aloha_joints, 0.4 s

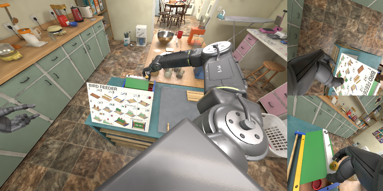R joints 96 63 -124 84 76 -28 32, 582 -403 166, -2 0 -100, 100 4 -2, 42, tips 12 12 105, 20 66 105, 6 66 105, -9 34 56, -18 33 50. L joints 118 65 -119 108 117 -59 135, 505 201 355, 22 -89 -40, 2 -41 91, 25, tips 13 -13 105, 13 -66 106, 6 -37 62, -8 -34 56, -18 -33 50. Torso joints 881. Base. Head -35 52. Camera 115 -44 684, 50 -35 -79, -57 -82 0
[2.066, 1.141, -2.072, 1.891, 2.046, -1.030, 2.352, 0.31, 0.013, -0.013, 0.105, 0.013, -0.066, 0.106, 0.006, -0.037, 0.062, -0.008, -0.034, 0.056, -0.018, -0.033, 0.050, 1.676, 1.095, -2.171, 1.461, 1.322, -0.493, 0.553, 0.52, 0.012, 0.012, 0.105, 0.020, 0.066, 0.105, 0.006, 0.066, 0.105, -0.009, 0.034, 0.056, -0.018, 0.033, 0.050, 0.881, 0.000, 0.000, 0.000, -0.611, 0.906]

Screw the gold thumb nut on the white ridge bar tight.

[2.068, 1.141, -2.071, 1.889, 2.048, -1.033, 2.352, 0.32, 0.013, -0.013, 0.105, 0.013, -0.066, 0.106, 0.005, -0.037, 0.062, -0.008, -0.034, 0.055, -0.018, -0.033, 0.050, 1.381, 1.064, -1.738, 1.128, 2.184, -0.775, -0.976, 0.52, 0.012, 0.012, 0.105, 0.020, 0.066, 0.105, 0.006, 0.066, 0.105, -0.009, 0.034, 0.055, -0.018, 0.033, 0.049, 0.879, 0.000, 0.000, 0.000, -0.608, 0.907]
